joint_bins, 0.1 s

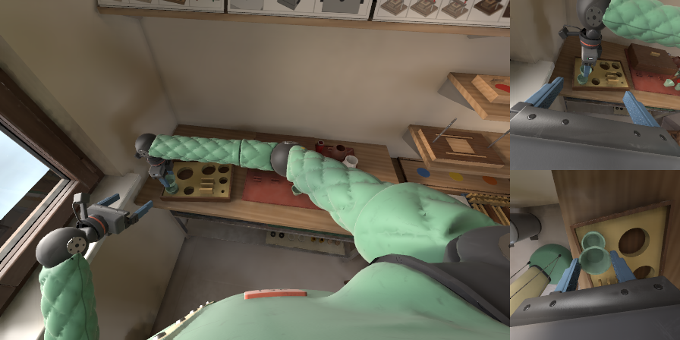R joints 56 2 -79 75 54 -89 -6, 726 241 126, 0 -1 -100, 97 -24 0, 55. L joints -20 12 15 141 42 -67 -23, 532 297 286, 78 -37 -50, -43 -90 0, 110. Torso joints 914. Base. Head -13 52. Camera 134 -12 865, 59 -14 -79, -22 -97 0

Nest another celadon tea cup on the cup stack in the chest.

127 127 128 125 127 130 127 119 128 128 128 128 128 128 128 255 128 128 128 128 128 128
